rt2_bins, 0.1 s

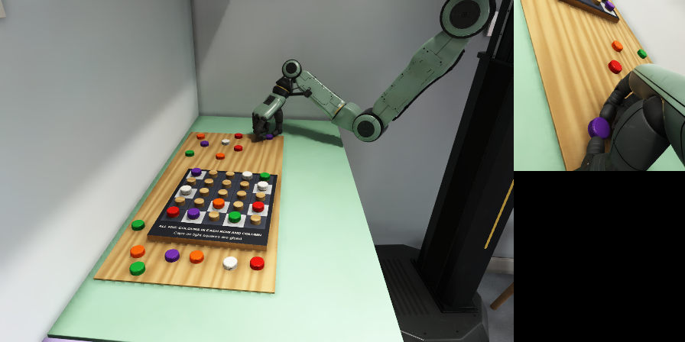R 579 -219 3, 1 0 -100, 81 59 1, 15, tips 22 31 128, 23 79 130, 8 52 88, -13 49 78. Base. Camera 673 979 527, -4 -87 -48, -100 4 1

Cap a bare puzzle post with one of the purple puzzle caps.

0 128 128 132 128 128 128 231 128 128 128 128 127 128 128 128 127 128 128 127 128 128 128
